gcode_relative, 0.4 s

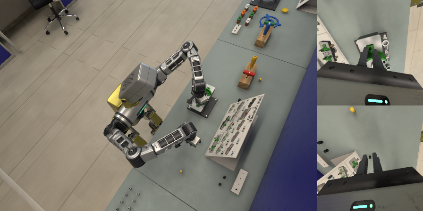R 463 -30 177, 0 0 -100, -100 9 0, 16. L 376 240 142, 0 0 -100, -89 46 0, 16. Base. Camera 636 -338 1316, -36 32 -88, 82 55 -13

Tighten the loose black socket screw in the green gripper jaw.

T2 G91 G1 X0.1 Y-0.1 Z8.6 A0.1 B0.1 C38.3 S16.0
